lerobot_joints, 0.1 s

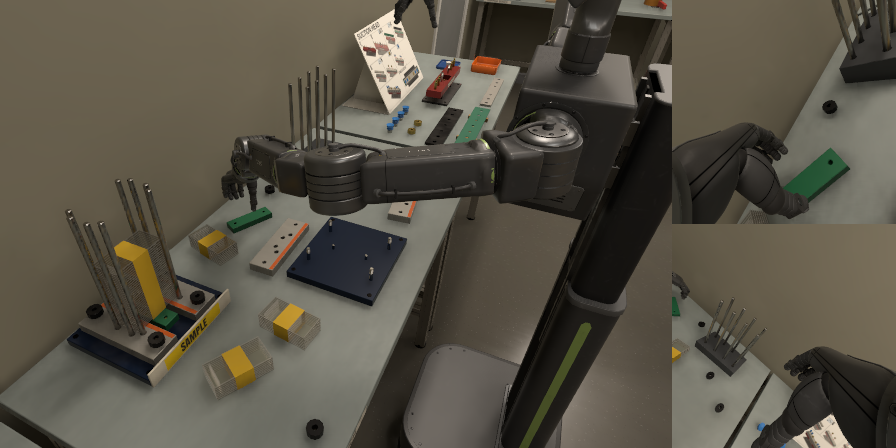R joints 7 122 18 116 109 -65 35, 435 -322 396, 0 0 -100, 100 0 0, 81, tips 13 -10 103, 18 89 104, 3 89 105, -11 90 102, -24 88 86. L joints 85 32 -103 67 84 -38 13, 675 154 70, 0 0 -100, -89 45 0, 54, tips 13 -7 105, 18 -73 105, 3 -73 105, -10 -73 102, -23 -75 92. Torso joints 755. Base. Camera 103 882 691, 33 -72 -61, -91 -42 1
{"right_j1.pos": 6.6, "right_j2.pos": 121.8, "right_j3.pos": 18.0, "right_j4.pos": 116.2, "right_j5.pos": 109.2, "right_j6.pos": -64.6, "right_j7.pos": 35.2, "right_grip.pos": 100, "right_thumb_x.pos": 12.5, "right_thumb_y.pos": -10.3, "right_thumb_z.pos": 103.3, "right_index_x.pos": 17.8, "right_index_y.pos": 89.0, "right_index_z.pos": 104.3, "right_middle_x.pos": 3.3, "right_middle_y.pos": 89.5, "right_middle_z.pos": 105.3, "right_ring_x.pos": -10.6, "right_ring_y.pos": 89.9, "right_ring_z.pos": 102.2, "right_little_x.pos": -23.7, "right_little_y.pos": 87.8, "right_little_z.pos": 85.8, "left_j1.pos": 85.2, "left_j2.pos": 31.5, "left_j3.pos": -102.8, "left_j4.pos": 66.5, "left_j5.pos": 84.0, "left_j6.pos": -37.9, "left_j7.pos": 13.0, "left_grip.pos": 67, "left_thumb_x.pos": 12.6, "left_thumb_y.pos": -6.5, "left_thumb_z.pos": 104.9, "left_index_x.pos": 17.7, "left_index_y.pos": -72.6, "left_index_z.pos": 105.5, "left_middle_x.pos": 3.4, "left_middle_y.pos": -73.1, "left_middle_z.pos": 105.3, "left_ring_x.pos": -10.5, "left_ring_y.pos": -73.4, "left_ring_z.pos": 102.2, "left_little_x.pos": -23.1, "left_little_y.pos": -74.5, "left_little_z.pos": 91.9, "t1.pos": 754.9, "forward.pos": 0.0, "left.pos": 0.0, "turn_left.pos": 0.0}

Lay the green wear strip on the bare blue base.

{"right_j1.pos": 6.6, "right_j2.pos": 121.8, "right_j3.pos": 18.0, "right_j4.pos": 116.2, "right_j5.pos": 109.1, "right_j6.pos": -64.5, "right_j7.pos": 35.2, "right_grip.pos": 100, "right_thumb_x.pos": 12.5, "right_thumb_y.pos": -10.3, "right_thumb_z.pos": 103.3, "right_index_x.pos": 17.8, "right_index_y.pos": 89.0, "right_index_z.pos": 104.3, "right_middle_x.pos": 3.3, "right_middle_y.pos": 89.5, "right_middle_z.pos": 105.3, "right_ring_x.pos": -10.6, "right_ring_y.pos": 89.9, "right_ring_z.pos": 102.2, "right_little_x.pos": -23.7, "right_little_y.pos": 87.8, "right_little_z.pos": 85.8, "left_j1.pos": 83.4, "left_j2.pos": 30.3, "left_j3.pos": -104.3, "left_j4.pos": 64.8, "left_j5.pos": 83.7, "left_j6.pos": -35.1, "left_j7.pos": 13.2, "left_grip.pos": 66, "left_thumb_x.pos": 12.7, "left_thumb_y.pos": -6.3, "left_thumb_z.pos": 104.9, "left_index_x.pos": 17.6, "left_index_y.pos": -72.4, "left_index_z.pos": 104.7, "left_middle_x.pos": 3.4, "left_middle_y.pos": -73.1, "left_middle_z.pos": 105.3, "left_ring_x.pos": -10.5, "left_ring_y.pos": -73.2, "left_ring_z.pos": 102.2, "left_little_x.pos": -23.4, "left_little_y.pos": -74.3, "left_little_z.pos": 91.3, "t1.pos": 755.1, "forward.pos": 0.0, "left.pos": -0.1, "turn_left.pos": 0.0}
